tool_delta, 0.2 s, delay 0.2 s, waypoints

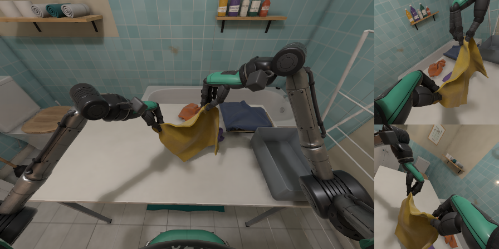R 63 248 336, -23 97 9, -75 -24 61, 0, tips 18 41 124, 22 56 127, 1 50 125, -13 47 122, -28 49 109. L -96 325 314, 28 96 0, -33 10 -94, 0, tips 15 -44 125, 22 -53 126, 5 -52 127, -13 -47 122, -28 -49 109. Base. Head 0 41. Camera 573, 0 70 71, 100 0 0

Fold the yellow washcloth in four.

R510482525502496523500t504540476i497469485m503489493r500501500l500501500 L491509481506479497500t506454471i496529485m500515492r500500500l500499500 B500500500
